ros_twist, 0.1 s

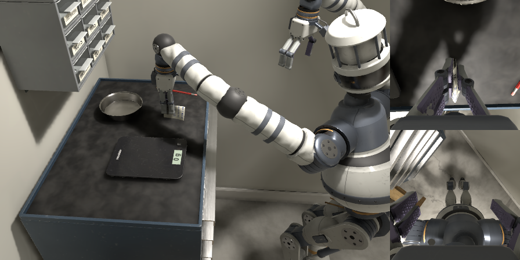R 279 36 185, 0 0 -100, 0 -100 0, 120. L 509 408 42, 0 0 -100, 69 -73 0, 6. Camera -225 930 685, 58 -51 -64, -66 -75 0

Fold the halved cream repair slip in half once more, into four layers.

right_twist: {linear: {x: 0.000, y: 0.000, z: 0.000}, angular: {x: 0.00, y: 0.00, z: 0.00}}
right_gripper: {position: 0.120}
left_twist: {linear: {x: 0.000, y: 0.000, z: 0.000}, angular: {x: 0.00, y: 0.00, z: 0.00}}
left_gripper: {position: 0.000}
